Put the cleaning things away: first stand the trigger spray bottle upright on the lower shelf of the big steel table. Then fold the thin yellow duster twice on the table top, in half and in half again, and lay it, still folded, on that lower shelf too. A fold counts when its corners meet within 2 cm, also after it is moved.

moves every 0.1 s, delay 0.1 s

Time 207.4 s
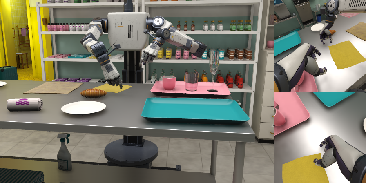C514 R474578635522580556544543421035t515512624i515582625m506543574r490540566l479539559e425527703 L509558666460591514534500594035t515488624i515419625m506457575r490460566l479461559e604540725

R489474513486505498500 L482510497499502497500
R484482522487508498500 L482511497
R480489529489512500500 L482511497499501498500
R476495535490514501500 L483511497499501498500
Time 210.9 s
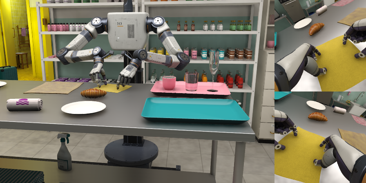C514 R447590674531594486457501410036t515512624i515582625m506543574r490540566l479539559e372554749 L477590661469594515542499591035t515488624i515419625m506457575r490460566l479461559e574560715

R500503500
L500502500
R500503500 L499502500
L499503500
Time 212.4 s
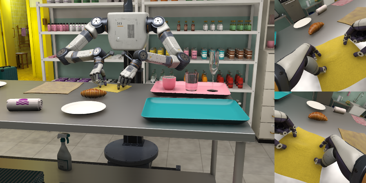C514 R447590675531594485457500410028t515517624i515577625m506543574r490540566l479539559e373555749 L477591661469594515542499591027t516483624i515425625m506457574r490460566l479461559e574561716

R502502504t500503500i500495500 L501503503t499496500i500504500
R502502503t500503500 L502503503t499496500i499504500
R501503503t499503500i499496500 L502502503t499496500i499504500
R501503503t499503500i499496500 L502502503t499496500i500504500
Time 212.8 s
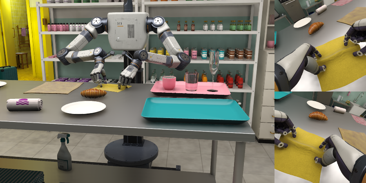C514 R448590677531594486457500410022t516521624i515573625m506543574r490540566l479539559e373555750 L477591663469594515542499591020t516478624i515429625m506457574r490460566l479461559e575561716

R501503503t500503500i500496500 L502503503t499496500i500505500
R502502503t500503500i500495500 L502503503t499496500i500505500
R502502503t500498500 L502503503t499496500i500505500
R502503503i500496500 L502503503t499497500i500505500
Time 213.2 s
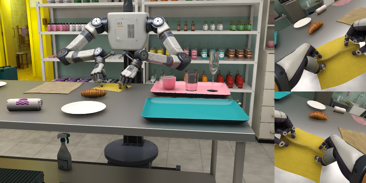C514 R448590678531594486457500410017t515524624i515569625m506543574r490540566l479539559e373555750 L478590664469594515542500591012t516473624i515433626m506457574r490460566l479461559e576561717

R502503504i500495500 L502503503t499497500i500506500
R502502504 L502502503t499497500i500506500
R502502503i500496500 L502503503t499497500i500506500
R502503503i500496500 L502503503t500497500i501507499
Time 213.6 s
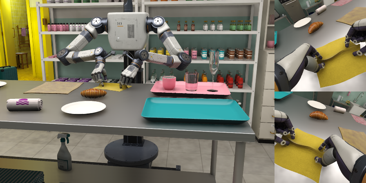C514 R449590679531594486457500409017t515521624i516564625m506543574r490540566l479539559e373556751 L479590665469594515542500591005t515468624i516439626m506457574r490460566l479461559e577561718

R502503503i500496500 L502503503t500497500i501507499
R502502503i500496500 L502502503t500497501i501506500
R501502503i500496500 L502502502t499498500i500504500
Ri500496500 Lt499497500i501505499
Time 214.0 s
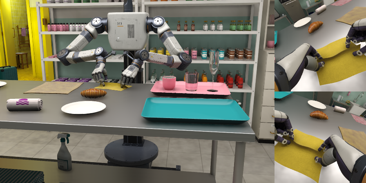C514 R450590680531594486457500410015t515521624i516559625m506543574r490540566l479539559e373556751 L479591666469594515542500591000t516463624i516446626m506457574r490460566l479461559e578561719

Ri501496500 L501503501t499496500i501506498
Ri501496500 Li501505499
Ri501496500 Lt499500500i500502500
Ri500496500 L500503500t500486495i503517494m501500498r500500499l500500499
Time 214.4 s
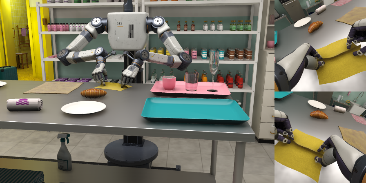C514 R450591681531594486457500410012t515522624i517554625m506543574r490540566l479539559e373556751 L479590667469594515542500591000t516461625i516446626m506457574r490460566l479461559e578561719

Ri500496500 Lt502473487i506530485m501500497r500500497l500500497
Ri500496499 Lt503463480i507538477m500500497
R500502500t500502500i500499500 Lm500500497r500500497l501499497
Rt500516497i502488495m500500499r500500499l500500499 Lm500500497r500500497l501499498
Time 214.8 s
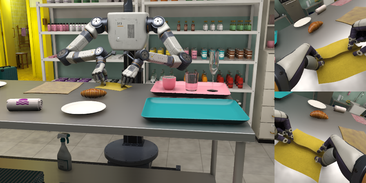C514 R450591681531594486457501410008t516522624i517548624m506543574r490540566l479539559e373556751 L479591667469594515542500591000t516461624i517447626m506457571r490460563l479461557e578561719

Rt502530492i505477488m500500497r500500497l501501498 Lm500500497l501499498
Rt503538485i507469479l501501497 Lm500500497r500500497l500500498
Rm500500497r500500497 Lm500500497l500500498
Rt503534485i507470479m500500497r500500497l500500498 Lm500500497r500499497l500500498
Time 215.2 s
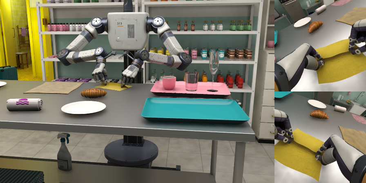C514 R450591681531594486457501409000t516530623i518544623m506544571r490540563l479540557e373556751 L479591667469594515542500591000t516461624i517447626m506457568r490460560l479460554e578561719

R500501499t503534486m500500497l500500498 Lm500500497l500499498
Rt503535485m500500497r500500497l500500498 Lr500499498
Rm500500497l500501498 Lm500499498l500499499
R500500499m500500497r500501497l500501498 L500502500r499499499l500499499
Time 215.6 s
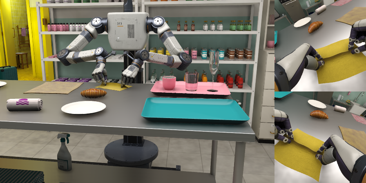C514 R450591681531594486457501410000t516532623i518545624m506544567r491540560l479540554e373556751 L479591667469594515542500591000t516461624i517447626m506457564r490459557l479459552e578561719

Rm500500497l500501498 Lm500499499
Rl500501498 L500501500m500499499r499499499
Rt503528489i506474484m500501498r499501498l500501498 Lr500499499
Rt502520494i504481490m500501498
Rt501516496i503485493
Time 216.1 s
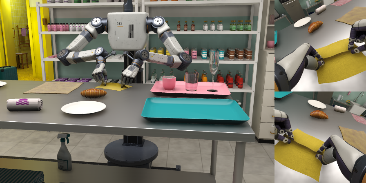C514 R450591681531594486457501410000t516532623i518546624m506544563r490541557l478542551e373556751 L479591667469594515542500591000t516461624i517447626m506455563r490457556l478458551e578561719

Rm500501499r500502499
hold
R500499500t502522492i504479489 L500500500
R500494499501500500500t502525490i505475486 L500495499501500499500
R500487499t502524491i505477487 L500487499
R500479499501500499500t501516495i503484492 L499478498501501499500
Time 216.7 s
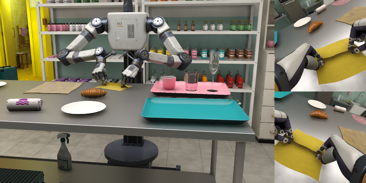C514 R450590681531594487457501410000t516532624i518546624m506545562r490543555l478542551e373556751 L479590667469594515542499591000t516461624i517447626m506455563r490457556l478458551e578561719

R499474499502500499500 L500473499502501499500
R499469500503500498500 L500469500503500499500
R500468503504500498500 L501468503504500498500
R503471508507499496500e498488486 L503471508507499496500
